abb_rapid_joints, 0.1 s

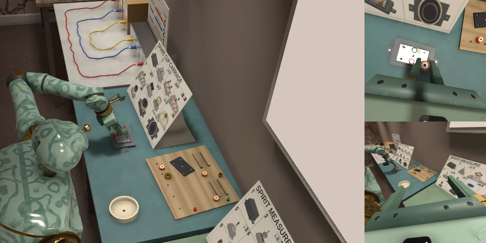R joints 43 49 71 143 -98 133 -40, 261 -312 326, 68 70 -22, 73 -63 24, 110. L joints 70 103 -59 133 -121 73 16, 424 422 79, 45 -1 -89, -1 -100 0, 22. Torso joints 225. Base. Camera 87 -950 1347, 31 69 -65, 94 -34 8
T_ROB_R: MoveAbsJ [43.4,48.6,70.5,142.8,-98.2,132.5,-40.3], vmax, fine, tool0;
T_ROB_R: g_MoveTo 110.0;
T_ROB_L: MoveAbsJ [70.4,103.0,-58.8,133.4,-121.4,73.0,15.9], vmax, fine, tool0;
T_ROB_L: g_MoveTo 22.4;
Set_torso [224.9];
Set_base [0.0,0.0,0.0];

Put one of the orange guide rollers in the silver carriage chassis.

T_ROB_R: MoveAbsJ [43.5,48.6,70.6,142.8,-98.2,132.5,-40.2], vmax, fine, tool0;
T_ROB_L: MoveAbsJ [69.3,103.8,-61.4,133.7,-122.8,69.7,17.8], vmax, fine, tool0;
T_ROB_L: g_MoveTo 0.0;
Set_base [0.0,-0.1,0.0];
